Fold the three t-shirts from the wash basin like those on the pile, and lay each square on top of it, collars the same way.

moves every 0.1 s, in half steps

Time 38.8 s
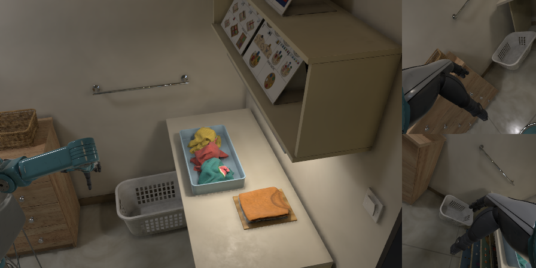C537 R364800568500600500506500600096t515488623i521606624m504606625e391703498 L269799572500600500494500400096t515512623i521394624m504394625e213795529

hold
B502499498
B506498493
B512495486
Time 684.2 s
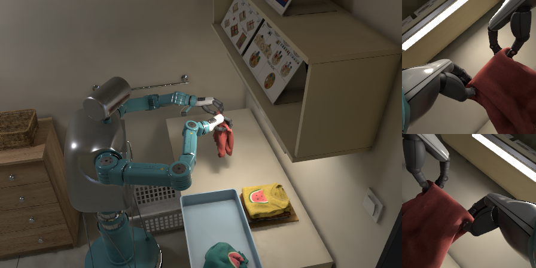C537 R524768619558575533565434537004t516540623i521560625m504559625e471756521 L516768651567574494426567507004t517460623i522440625m504441624e421781704

hold
hold
hold
hold
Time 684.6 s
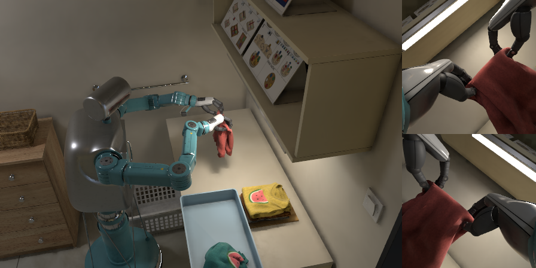C537 R524768619558575533565434537004t516540623i521560625m504559625e471756521 L516768651567574494426567507004t517460623i522440625m504441624e421781704

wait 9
B501499500
B503493500
L502500499 B506483500
B509473500
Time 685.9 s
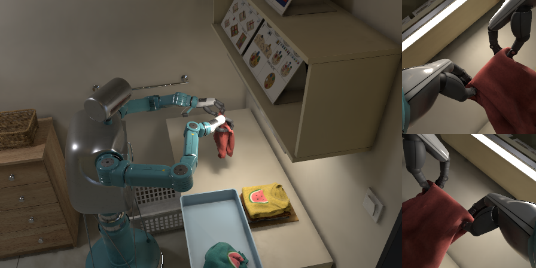C537 R526768615558575532565434537004t516540623i521560625m504559625e473756518 L519768647567574494426567507004t517460623i522440625m504441624e423781701

B512464500
B515456500
B518450500
B519444500
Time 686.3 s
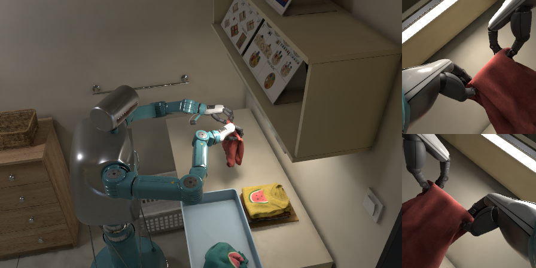C537 R537768596558575532565434537004t516540623i521560625m504559625e483756501 L530768628567574494426567507004t517460623i522440625m504441624e433781684

B521440500
B522438500
B522437500
B521438500
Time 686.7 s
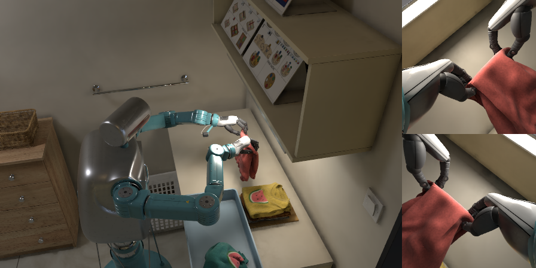C537 R552768571558575533565434537004t516540623i521560625m504559625e498756476 L545768603567574494426567507004t517460623i522440625m504441624e447781659

B520441500
B519444500
B518449501
B516456501
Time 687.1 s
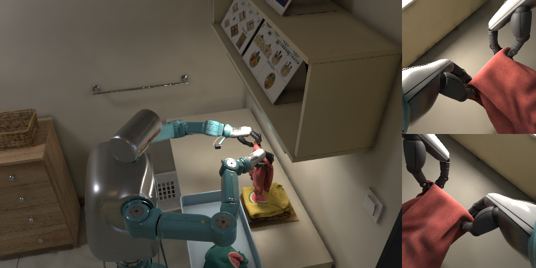C537 R565768549558575533565434537004t516540623i521560625m504559625e511756454 L558768581567574494426567507004t517460623i522440625m504441624e461781636

B513464500
B509472500
B506481500
B503491500
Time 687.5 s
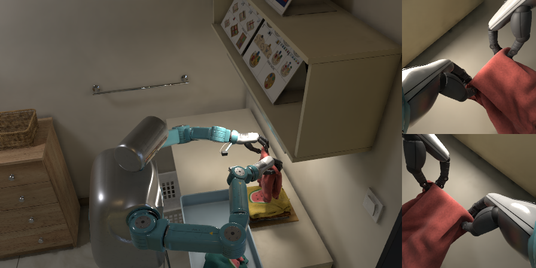C537 R571768539558575533565433537004t516540623i521560625m504559625e518756442 L564768571567574494426567507004t517460623i522440625m504441624e467781625

hold
hold
hold
hold
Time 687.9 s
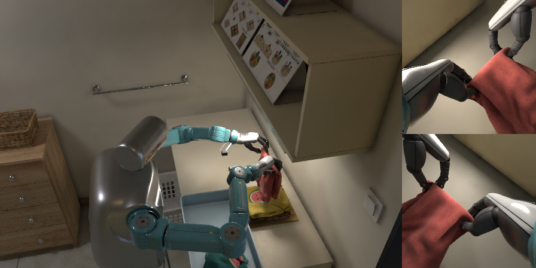C537 R571768540558575533565434537004t516540623i521560625m504559625e519756442 L563768572567574494426567507004t517460623i522440625m504441624e468781624

hold
hold
hold
hold
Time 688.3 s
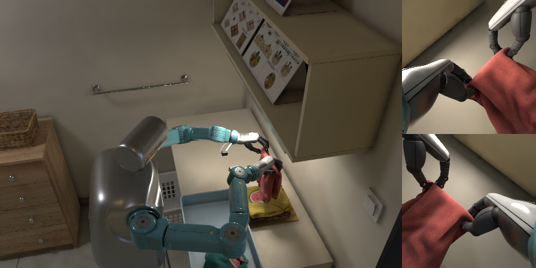C537 R571768539558575533565434537004t516540623i521560625m504559625e519756441 L563768571567574494426567507004t517460623i522440625m504441624e468781624

hold
hold
hold
hold
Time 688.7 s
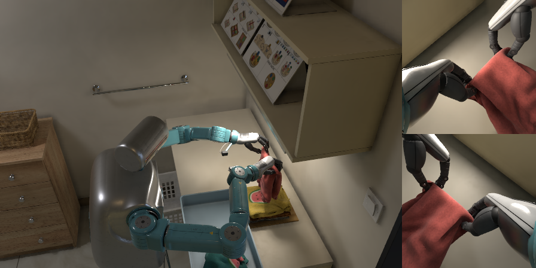C537 R571768539558575533565434537004t516540623i521560625m504559625e519756441 L563768571567574494426567507004t517460623i522440625m504441624e468781624

hold
hold
hold
hold
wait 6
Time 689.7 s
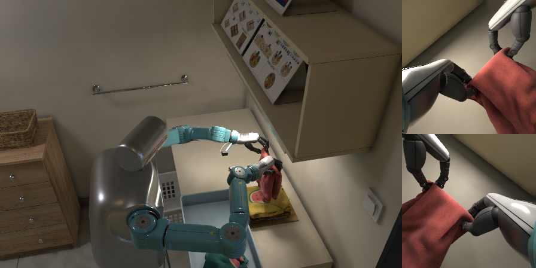C537 R571768539558575533565434537004t516540623i521560625m504559625e519756441 L563768571567574494426567507004t517460623i522440625m504441624e468781624

R514500503502500495500 L514500503500500496500
R528500506505500491500 L529502508498500490500
R537502507507498491500 L536504509497500488500
R535502507506498489500 L536502509499500487500
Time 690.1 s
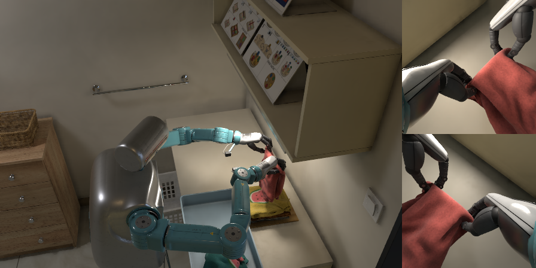C537 R575768540561572534562430536004t516540622i521560625m504559625e519758442 L567768572570571494429570507004t517460623i522440625m504441624e468782623

R535502505506498489500 L536500509499500487500
R535502507506500489500 L536500509499500487500
R535504507506500489500 L536502509499500487500
R533504508506498489500e501516513 L536504509499500487500
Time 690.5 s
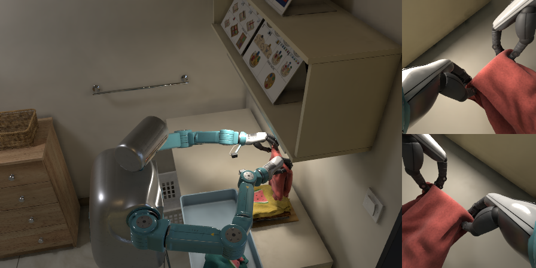C537 R584769542566565538556424533004t516540622i521560625m504559625e519762445 L576768574576564493436577506004t517460623i522440625m504441624e470785620

R531508507506498489500 L533508508497500488500
R532512504507500491500 L533510506498500490500
R532512504507500491500 L533512506498500490500
R530512505505500491500 L532512509500500489500
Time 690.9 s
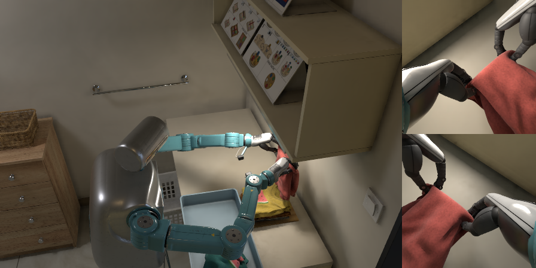C537 R590770543570558541550419530004t517540622i521560625m504559625e519767448 L584770576581558492442581505004t517460623i522440625m504441624e472788616

R532512504505500491500 L532514509500500489500
R532512504505500491500 L532512509498498490500
R529514503505500491500 L529514508498498490500
R522516502505500491500e494522517 L522516506500500489500
